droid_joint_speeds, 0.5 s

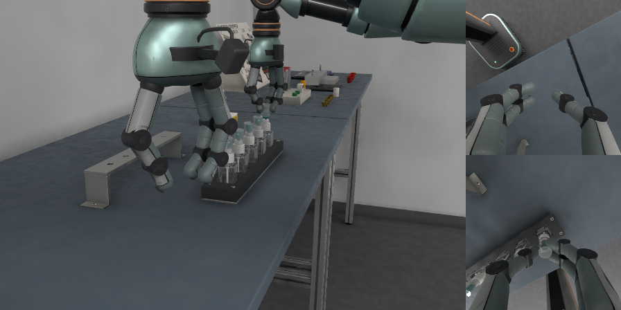R joints 1 9 103 10 -103 129, 419 -284 966, 0 0 -100, -61 -79 0, 10, tips 0 -14 145, 12 12 147, -12 13 147. L joints 2 22 107 23 -108 -120, 421 333 1013, 0 0 -100, 60 80 0, 26, tips 0 22 146, 12 -21 146, -12 -21 147. Torso joints 925. Base. Camera 283 778 1164, 18 -94 -28, -98 -19 0

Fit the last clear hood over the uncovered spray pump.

[-0.01, -0.01, -0.07, -0.01, 0.08, -0.01, 1.00, 0.000, 0.000, 0.000, 0.000, 0.000, 0.000, 0.000, 0.000, 0.000, 0.00, 0.00, 0.00, 0.00, 0.00, 0.00, 0.79, 0.000, 0.000, 0.000, 0.000, 0.000, 0.000, 0.000, 0.000, 0.000, 0.000, 0.000, 0.000, 0.000]
